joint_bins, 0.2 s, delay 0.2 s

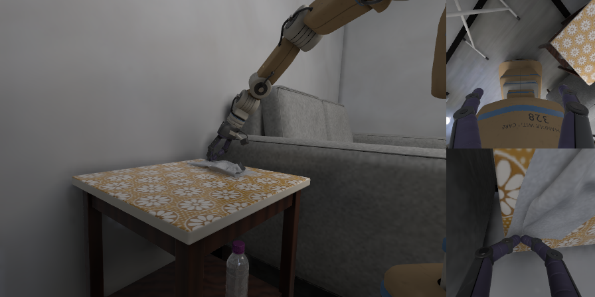R joints -51 98 0 64 -1 13 49, 343 -770 517, 47 -24 -85, 66 73 16, 0, tips 0 -8 145, 0 8 147. L joints 170 -11 -104 82 -66 71 -79, 284 -10 919, 0 0 -100, 0 -100 0, 126, tips 0 75 146, 0 -74 147. Torso joints 208. Camera 386 98 650, -9 -99 -11, -100 9 3

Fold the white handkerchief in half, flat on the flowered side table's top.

131 128 126 129 127 127 127 0 128 128 128 128 128 128 128 128 128 128 128 128 128 255 128 128 128 128 128 128 128
